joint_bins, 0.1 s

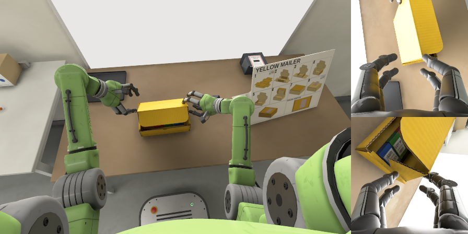R joints 15 -29 52 78 74 -91 -42, 529 -134 874, 54 59 -60, 34 50 80, 45, tips 18 -30 147, 18 31 147, -18 30 147, -18 -30 147. L joints 6 -24 86 50 74 -124 27, 523 115 948, 20 -48 -85, -91 23 -35, 52, tips 19 34 147, 18 -34 146, -18 -33 147, -18 33 147. Torso joints 701. Base. Camera 98 -9 1531, 49 -7 -87, -13 -99 0

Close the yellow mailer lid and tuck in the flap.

128 128 128 128 128 128 128 84 128 128 128 128 128 128 128 128 128 128 128 128 124 131 134 119 128 121 144 116 128 126 128 128 130 128 128 129 128 128 127 128 128 128 128 128
